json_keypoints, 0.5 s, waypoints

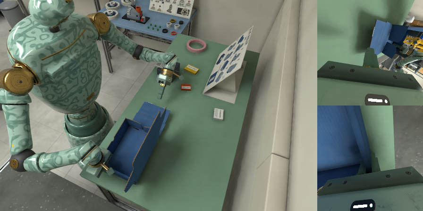R 470 -266 807, 7 13 -99, 9 -99 -12, 9. L 487 184 869, 9 -72 -69, 6 -69 72, 0. Base. Camera 859 -461 1726, -32 54 -78, 87 50 -1
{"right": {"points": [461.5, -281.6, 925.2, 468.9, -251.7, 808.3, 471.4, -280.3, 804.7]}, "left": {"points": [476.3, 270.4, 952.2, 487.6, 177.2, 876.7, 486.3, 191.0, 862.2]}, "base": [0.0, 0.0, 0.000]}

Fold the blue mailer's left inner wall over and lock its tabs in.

{"right": {"points": [461.9, -282.4, 925.8, 470.2, -256.4, 808.5, 471.9, -276.2, 805.9]}, "left": {"points": [483.4, 267.4, 881.8, 495.8, 165.8, 818.3, 494.8, 177.7, 802.2]}, "base": [0.1, 0.0, 0.000]}
